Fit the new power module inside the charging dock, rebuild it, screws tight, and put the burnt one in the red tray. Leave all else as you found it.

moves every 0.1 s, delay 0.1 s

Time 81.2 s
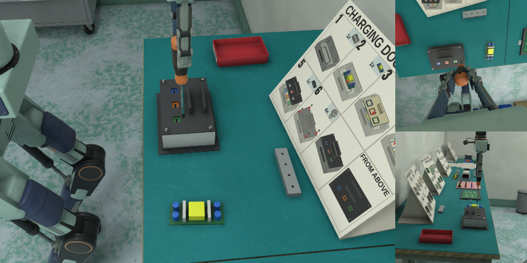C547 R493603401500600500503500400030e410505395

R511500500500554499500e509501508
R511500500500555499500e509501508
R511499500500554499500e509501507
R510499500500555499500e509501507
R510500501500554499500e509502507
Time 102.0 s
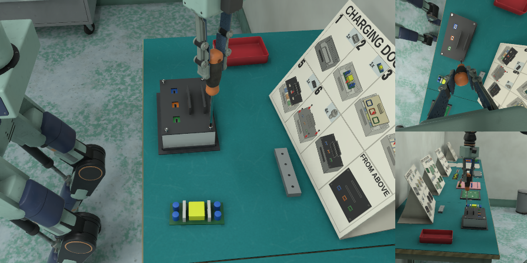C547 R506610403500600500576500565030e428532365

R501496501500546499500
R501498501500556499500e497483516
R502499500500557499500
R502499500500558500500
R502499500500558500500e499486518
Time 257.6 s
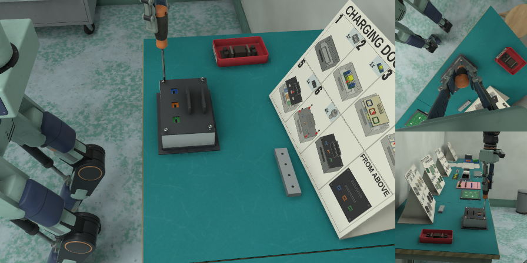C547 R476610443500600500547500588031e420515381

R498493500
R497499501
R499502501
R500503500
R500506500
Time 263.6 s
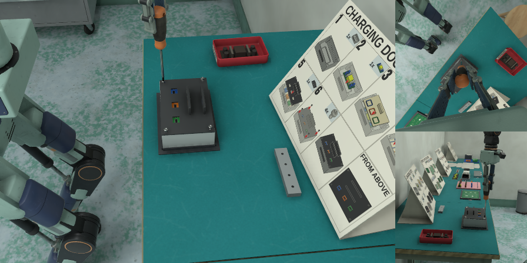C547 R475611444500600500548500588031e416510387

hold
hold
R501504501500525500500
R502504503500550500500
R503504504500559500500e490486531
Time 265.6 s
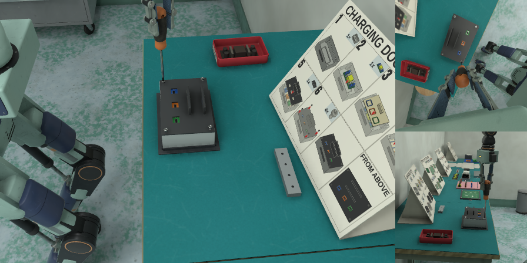C547 R478612440499600500414499449031e405500417

R496503499500559499500
R496503500500559499500
R496503501500559499500
R497502502500554499500
R498497502500535499500
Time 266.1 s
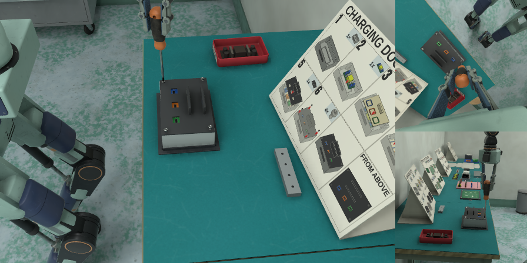C547 R476612440499600500414499552031e402499420

R500492501500509499500
R502492499500478500500
R504496498500454500500
R505500499500444500500e506501493
R505500500500442500500
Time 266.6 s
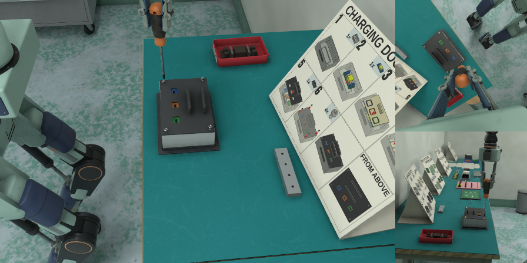C547 R477610440500600500400500506030e402499419

R505500500500443500500
R504500502500442501500
R504500503500442501500
R504500503500443500500
R502500504500443500500
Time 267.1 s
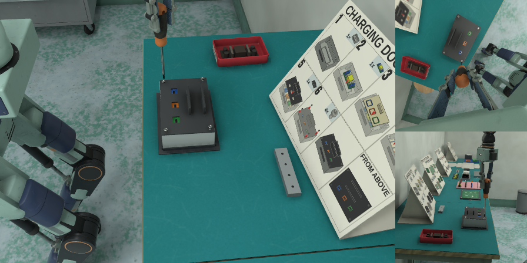C547 R480610441500600500449500414030e405500416

R501500505500442500500
R501501505500442500500e504502492
R500500504500442500500e504502490
R498500504500442501500
R497500504500442501500
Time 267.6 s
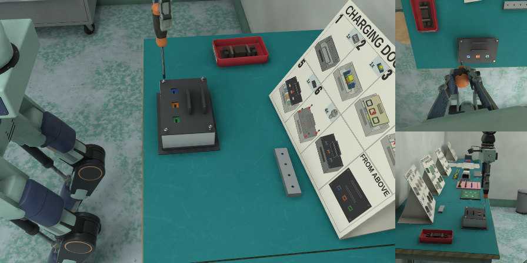C547 R479610444500600500555500416030e407500412

R497500503500443500500
R496500502500443500500e500501491
R495501502499442500500e502502488
R495501501500442501500e502503486
R495500499500443501500e502504484
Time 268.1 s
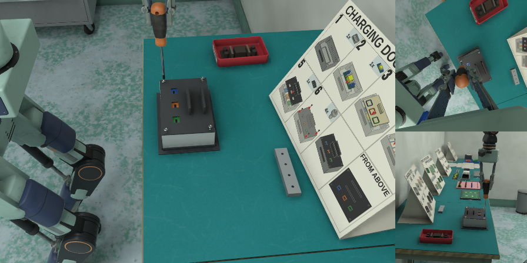C547 R477610445500600500599500511031e407501407

R495500498500443501500e504505480
R496500497500443501500e506507476
R497502497500445501500e508510473
R498506498500467500500
R499509499500489500500
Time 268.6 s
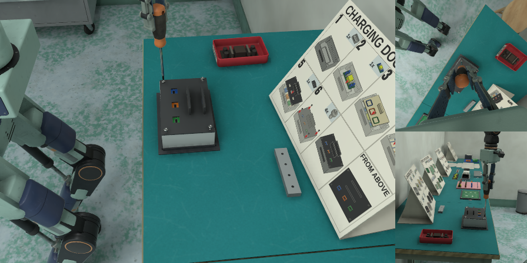C547 R475611444500600500549500587031e411505396

hold
R500504500
hold
hold
R501504501500525500500
R503504503500550500500
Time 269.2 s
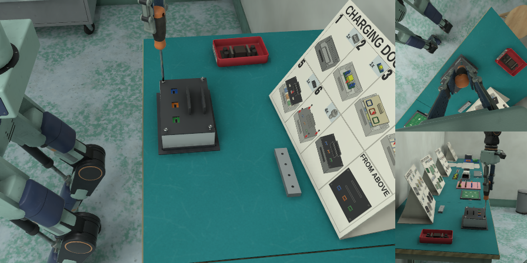C547 R475612444500600500560500580031e410504398

R503504504500558500500
R504504503500558499500
R504504501501559499500
R505504500501559499500
R505504500501560499500
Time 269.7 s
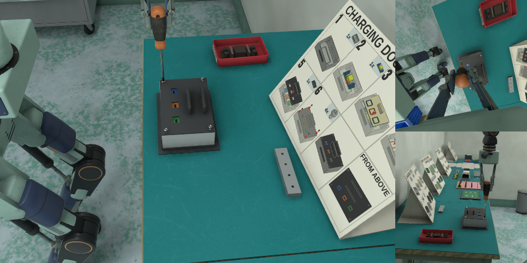C547 R478612445500600500599500484030e408501410

R505503499500560499500e501499507
R505503498501559499500
R504503497501560499500
R503503496501560498500
R502503496500559498500
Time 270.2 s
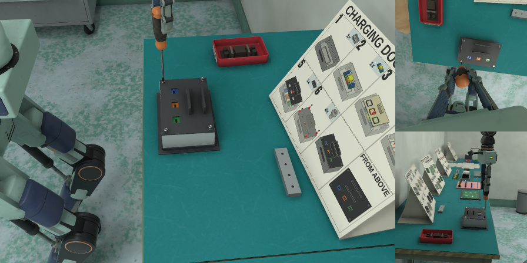C547 R480612443499600500529500404030e408501414

R501503496500559499500
R500503496500560499500
R499503496500560498500
R498503496500559498500
R497503497500560498500
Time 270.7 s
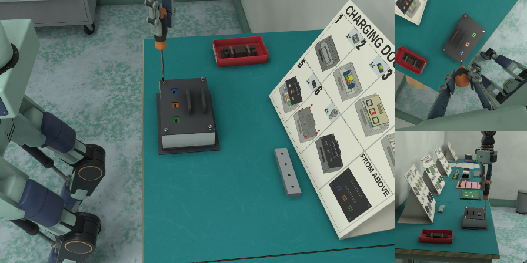C547 R479612441499600500428499431030e406500417

R496503498500559498500
R496503499500559498500
R496503500500559499500
R497503501500559499500
R497502502500555499500
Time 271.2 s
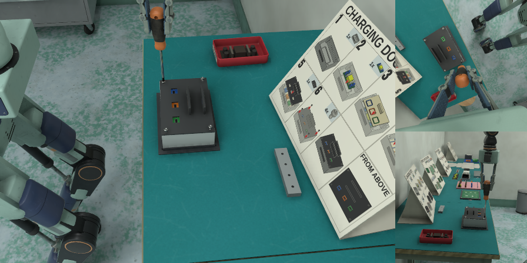C547 R476612440499600500406499534030e403499420

R498497501500535499500
R500492500500509499500
R502492499500478500500
R504497500500454500500
R506500500500444500500e506501494
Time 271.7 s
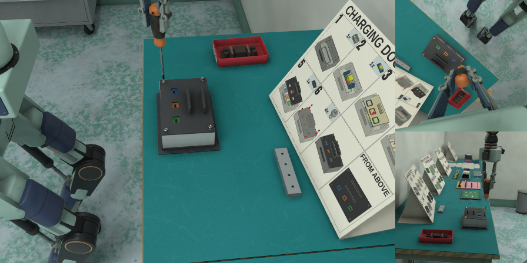C547 R477610440500600500404500528031e401499421

R505500500500442500500
R504500500500443500500
R504500502500443500500
R504500503500443501500
R503500503500442501500
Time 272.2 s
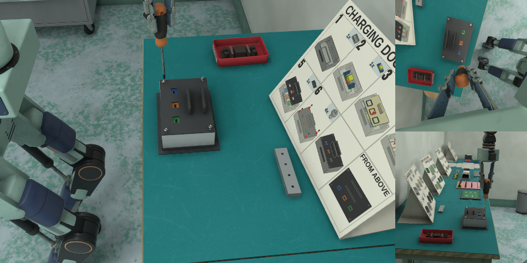C547 R479610441500600500431500427031e404499418

R502500504500442500500
R501500505500442500500e504501494
R500500505499442500500e504501493
R500500504500442500500
R498500504500443501500
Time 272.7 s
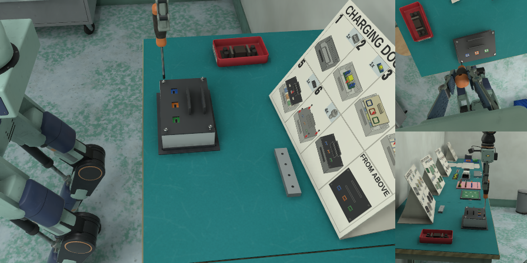C547 R480610444500600500535500406031e406500415

R497500504500443501500
R497501503500442500500
R496501502500442500500e499501493
R495500501500442501500e499501492
R495500500500443501500e499500492
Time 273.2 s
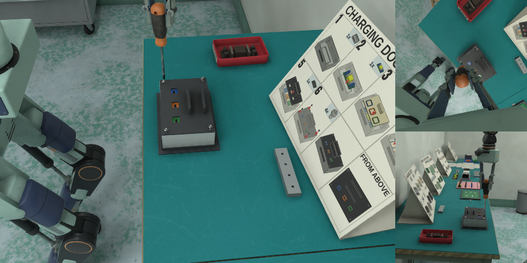C547 R478610445500600500599500488031e406500412

R495500500500442500500e499500491
R495500498500442500500
R496500497499442501500
R497501497499447501500
R498505498500466500500
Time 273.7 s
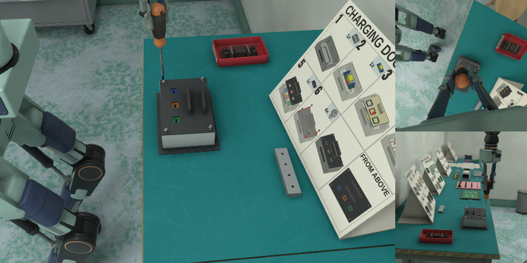C547 R475610444500600500557500582031e406501406

R499509499
R500507500
hold
hold
R501504501501525500500
